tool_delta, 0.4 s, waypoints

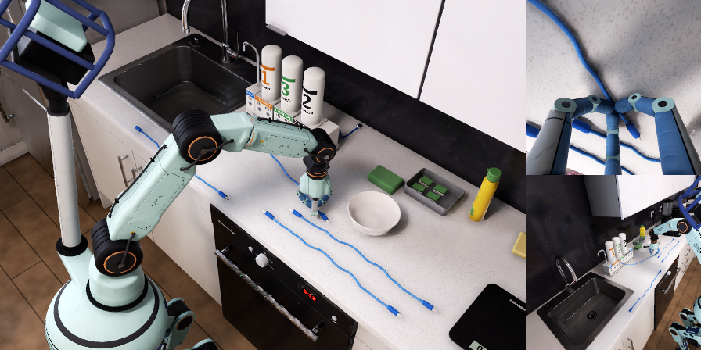R 149 1170 1030, 0 100 1, 84 0 -54, 4, tips 0 -9 133, 11 6 133, -9 4 133. Base. Camera 2080, 0 71 71, 100 0 0

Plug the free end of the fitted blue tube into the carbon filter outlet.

R500500477500500500496t500503498i494497496m505498497 B500500500
